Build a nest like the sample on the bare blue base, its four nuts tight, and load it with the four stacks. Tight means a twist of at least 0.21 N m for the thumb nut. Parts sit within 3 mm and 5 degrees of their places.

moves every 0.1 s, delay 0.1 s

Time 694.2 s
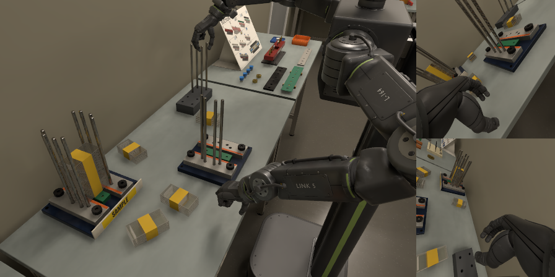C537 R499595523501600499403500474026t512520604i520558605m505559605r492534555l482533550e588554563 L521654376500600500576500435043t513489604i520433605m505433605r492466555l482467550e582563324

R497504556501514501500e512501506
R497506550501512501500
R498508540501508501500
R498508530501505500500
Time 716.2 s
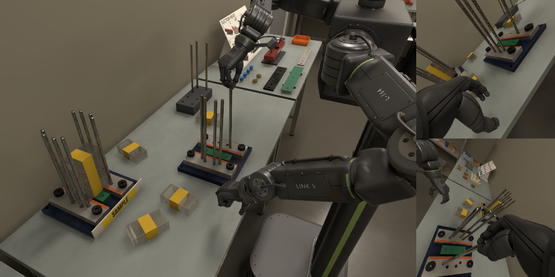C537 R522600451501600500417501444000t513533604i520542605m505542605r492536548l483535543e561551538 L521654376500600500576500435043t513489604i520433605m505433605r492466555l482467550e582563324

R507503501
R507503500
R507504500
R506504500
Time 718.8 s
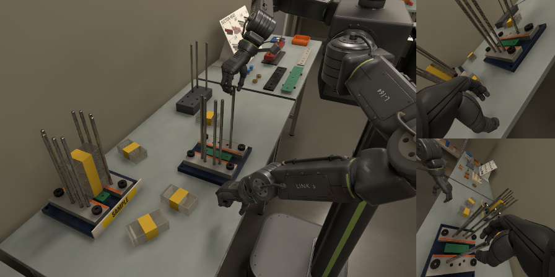C537 R524603451501600500417501444022t512522604i520556605m505557605r492533555l483532550e561553538 L521654376500600500576500435043t513489604i520433605m505433605r492466555l482467550e582563324

hold
hold
R502497500t500498500i500502500m500502500
R502494501
R502489501
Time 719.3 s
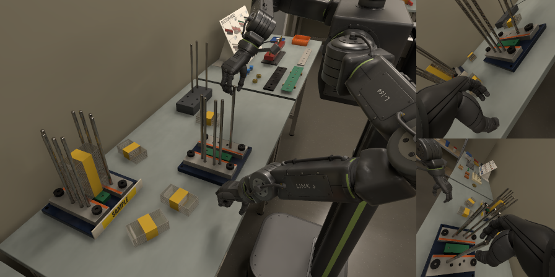C537 R524603451501600500417501444022t512522604i520557605m505557605r492533555l483532550e561553538 L521654376500600500576500435043t513489604i520433605m505433605r492466555l482467550e582563324

R501485501
R500481505
R497480511500501501500
R494483522500503500500
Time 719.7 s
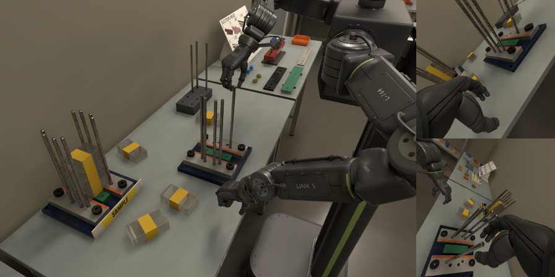C537 R524599451501600500417500444025t512520604i520558605m505559605r492533555l483532550e562550538 L521654376500600500576500435043t513489604i520433605m505433605r492466555l482467550e582563324

R490488532500505500500e516493519
R486494544500507500500e521497525
R482498552500508500500e524501528
R480499557500509500500e526504528
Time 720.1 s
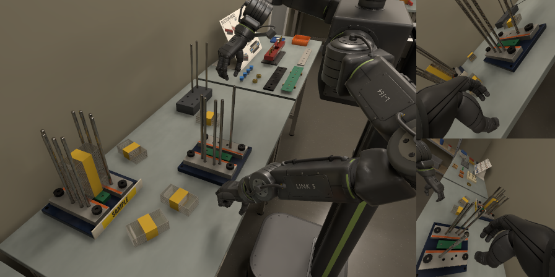C537 R521594461501600500414500448026t512520604i520558605m505559605r492533555l483532550e567548545 L521654376500600500576500435043t513489604i520433605m505433605r492466555l482467550e582563324

R479499559500509500500e526504526
R479499560500510500500
R480499559500509500500
R481500559501509500500
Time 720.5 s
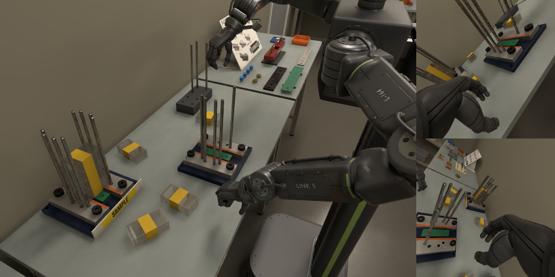C537 R513594481501600499409500458026t512520604i520558605m505559605r492533555l483532550e576549554 L521654376500600500576500435043t513489604i520433605m505433605r492466555l482467550e582563324

R481500559501509501500
R481500560501510501500
R480500560500510501500
R479501559500510500500e511502507
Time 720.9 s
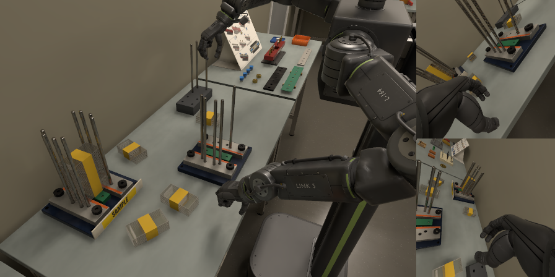C537 R505594501500600499405500468026t512520604i520558605m505559605r492533555l483532550e583552560 L521654376500600500576500435043t513489604i520433605m505433605r492466555l482467550e582563324

R478501559501509500500
R478500559501509500500
R479500559501509501500
R479500559500509501500
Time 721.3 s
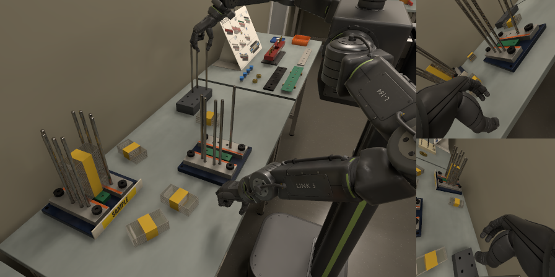C537 R497595521501600499402501479026t512520604i520558605m505559605r492533555l483532550e586553562 L521654376500600500576500435043t513489604i520433605m505433605r492466555l482467550e582563324

R480501558501509501500
R481503554501508500500
R484506548501507500500
R488509538
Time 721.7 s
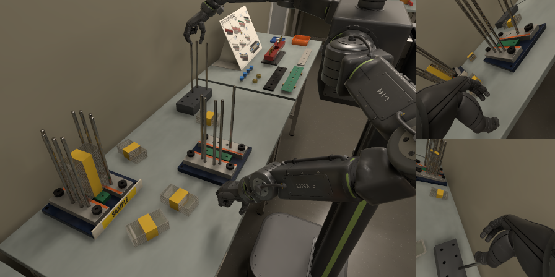C537 R490595541501600499401501489026t512520604i520558605m505559605r492533555l483532550e586555562 L521654376500600500576500435043t513489604i520433605m505433605r492466555l482467550e582563324

R491509528e494504496
R495508518501501501500
R497506511
hold
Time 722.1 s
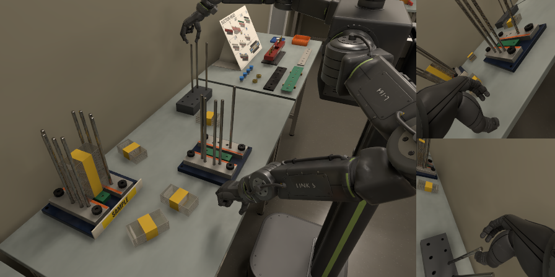C537 R486598553501600499400501492026t512520604i520558605m505559605r492533555l483532550e583557561 L521654376500600500576500435043t513489604i520433605m505433605r492466555l482467550e582562324

hold
hold
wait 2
R501501501
R501503501
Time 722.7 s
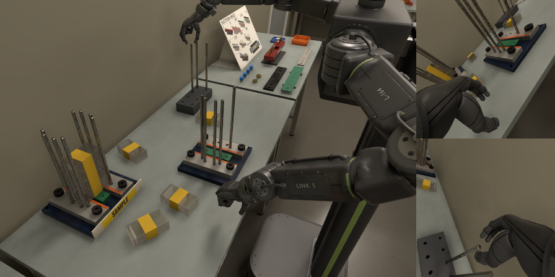C537 R485600554500600500400500493026t512520604i520558605m505559605r492533555l483532550e583557560 L521654376500600500576500435043t513489604i520433605m505433605r492466555l482467550e582562324

R501507500
R502510500
R502513500
R502513501
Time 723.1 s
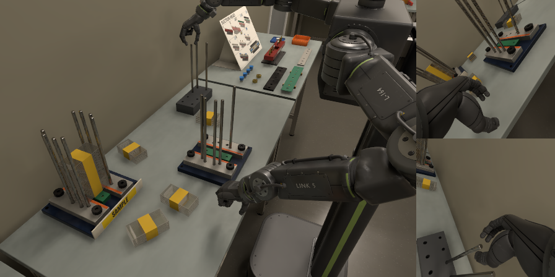C537 R485602554500600500400500493026t512520604i520558605m505559605r492533555l483532550e583558560 L521654376500600500576500435043t513489604i520433605m505433605r492466555l482467550e582562324

R502511501
R502508501
R502504500
hold
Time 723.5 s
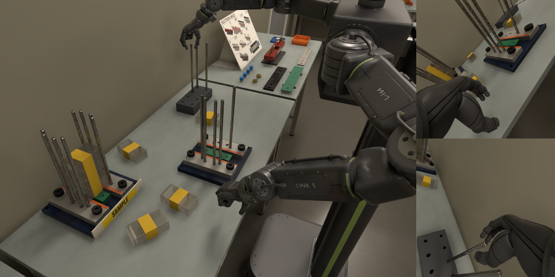C537 R485606554500600500400500493026t512520604i520558605m505559605r492533555l483532550e583560560 L521654376500600500576500435043t513489604i520433605m505433605r492466555l482467550e582562324

hold
hold
Rt500505500i500496500m500496500
hold
Rt500505500i500496500m500496500
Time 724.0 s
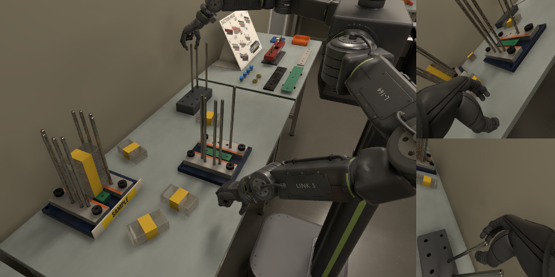C537 R485606554500600500400500493022t512522604i520556605m505557605r492533555l483532550e583561561 L521654376500600500576500435043t513489604i520433605m505433605r492466555l482467550e582562324

Rt500504500i500495500m500496500
Rt500504500m500496500
Rt500504500i499495500m500496500
Rt500504500i499495500m500496500
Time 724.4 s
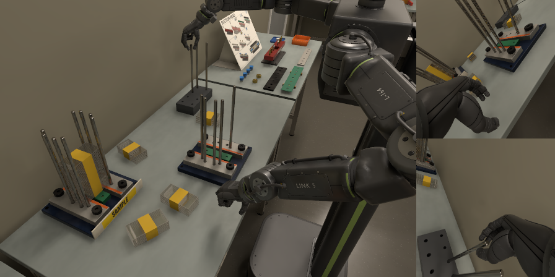C537 R485606554500600500400500493011t512528604i520551605m505552605r492533555l483532550e583561561 L521654376500600500576500435043t513489604i520433605m505433605r492466555l482467550e582562324

Rt500504500i500495500m500496500
Rt500504500i500495500m500496500
Rt500504500i500495500m500495500
Rt500501500i500498500m500499500
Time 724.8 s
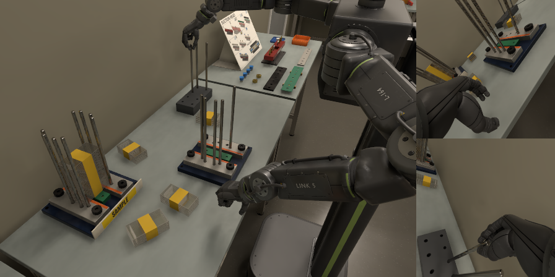C537 R485606554500600500400500493003t513531605i520546606m505548605r492533555l483532550e583561561 L521654376500600500576500435043t513489604i520433605m505433605r492466555l482467550e582562324

Rt501506498i499498499m500498499r500500499
Rt501510496i499497498m500497497r500500497l500500498
hold
Rt501509497i499496499m500494498
Ri499496499r500500498l501500498
Rr500500498
Rr500500498l500500498
hold
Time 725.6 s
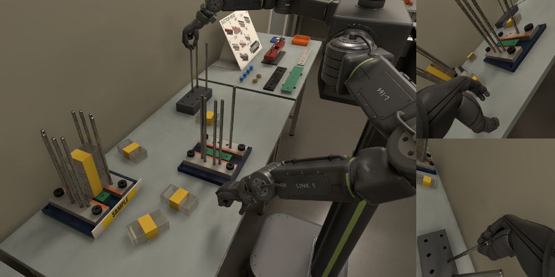C537 R485606554500600500400500493000t513533604i520544605m505548606r492533551l483532546e583561561 L521654376500600500576500435043t513489604i520433605m505433605r492466555l482467550e582562324

Rt500509497r500500498l500500498
hold
R501497500
R501495500t500508498i499497499m500495498r500501499l500501499
R500492500m500495497
R499489500i499498499
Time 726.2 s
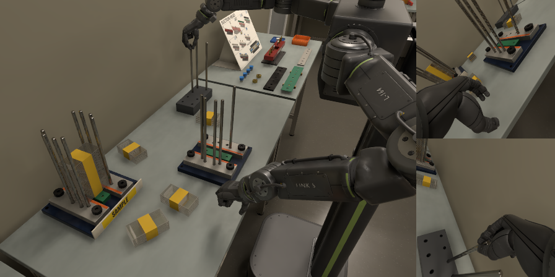C537 R485606554500600500400500493001t513532605i520544605m506548606r492534549l483533544e583560560 L521654376500600500576500435043t513489604i520433605m505433605r492466555l482467550e582563324

R498487500r499501499l500501500
R499485500
R499483499
R500482499
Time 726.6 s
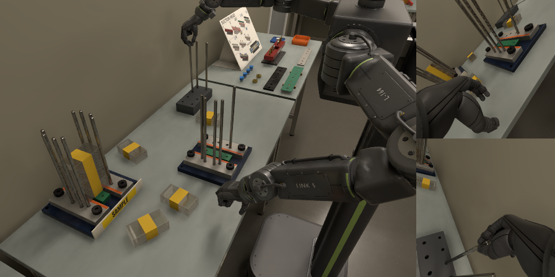C537 R484602554500600500400500493001t513533605i520544605m506548605r491535548l482534544e582559560 L521654376500600500576500435043t513489604i520433605m505433605r492466555l482467550e582562324

R500482499
R501483500
R502484500
R502485499
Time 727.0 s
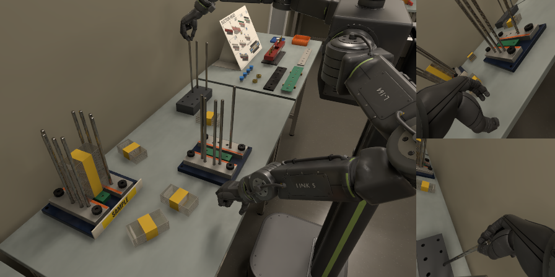C537 R484596554500600500400500493001t513533605i520544605m506548605r491535548l482534544e581557559 L521654376500600500576500435043t513489604i520433605m505433605r492466555l482467550e582562324

R502487498
R503490495e500493499
R504492491499499500500e501493500
R506494487499498500500
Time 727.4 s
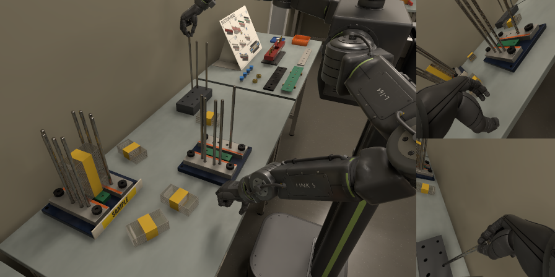C537 R484592553500600500400500493001t513533605i520544605m506548605r491535548l482534544e581555559 L521654376500600500576500435043t513489604i520433605m505433605r492466555l482467550e582563324

R507496483500497500500
R508499477500497500500
R510499472500497500500
R512499467500496500500
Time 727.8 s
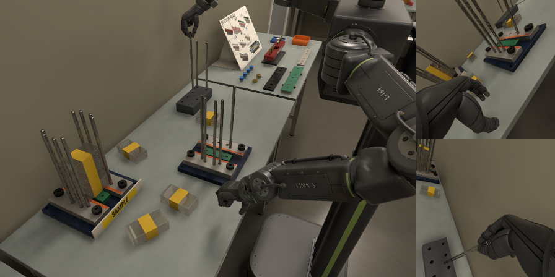C537 R486591546500600500401500490001t513533605i520544605m506548605r491535548l482534544e583553560 L521654376500600500576500435043t513489604i520433605m505433605r492466555l482467550e582562324

R514498464500495500500
R516498459499495500500
R516498454499494500500
R517499451499494500500e499494498
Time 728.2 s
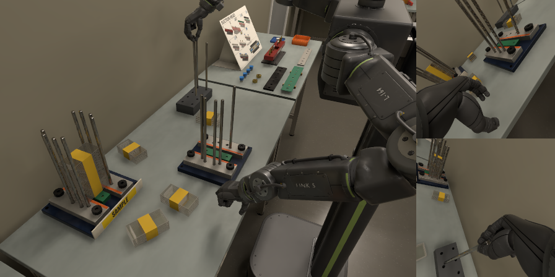C537 R490591533500600500401500484001t513533605i520544605m506548605r491535548l482534544e584553561 L521654376500600500576500435043t513489604i520433605m505433605r492466555l482467550e582562324

R518499450500494500500
R519499450500494500500
R518498451500493500500
R518498451499493499500t500507497i500498499m499494497r500501500
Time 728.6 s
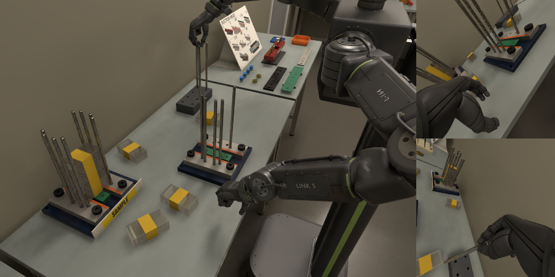C537 R496591516500600500403500477001t513533605i520544605m506548605r491535548l482534544e584551560 L521654376500600500576500435043t513489604i520433605m505433605r492466555l482467550e582563324

R518498451499493499500
R520498451499494500500
R521499450500494500500e487493490
R521499449500494500500e485492487
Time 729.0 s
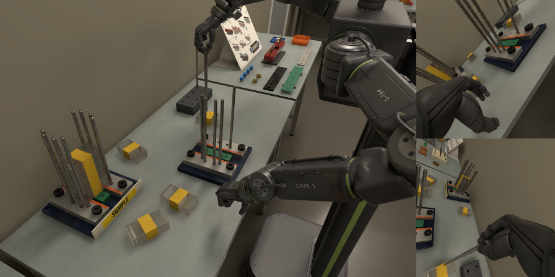C537 R502591499500600500405500470000t513533604i520544605m505548605r491536548l482534544e581550558 L521654376500600500576500435043t513489604i520433605m505433605r492466555l482467550e582563324

R520499449499493500500e483492485
R521499450499493500500
R521499451499493500500
R521500453500494500500
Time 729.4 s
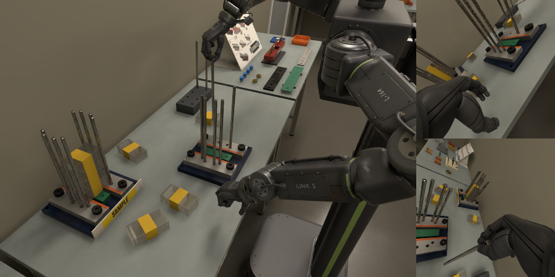C537 R509591481500600500407500463000t513533604i520544605m505548605r491536548l482534544e575547553 L521654376500600500576500435043t513489604i520433605m505433605r492466555l482467550e582563324

R521501456500494500500
R519502460500495500500
R517504464499495500500
R515506469499496500500
